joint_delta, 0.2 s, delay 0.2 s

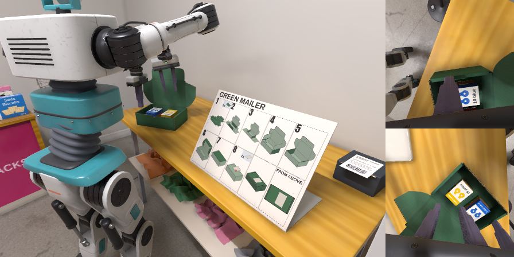R joints 106 27 -108 98 91 -73 33, 512 -101 974, 21 0 -98, -60 79 -13, 44. L joints 72 22 -80 89 73 -93 -25, 475 72 881, 0 0 -100, 100 0 0, 0. Torso joints 393. Base. Camera -468 -657 1264, 83 37 -42, 39 -92 -3

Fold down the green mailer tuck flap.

R545469566394573407058500 L499500500500499501500500 B500500500
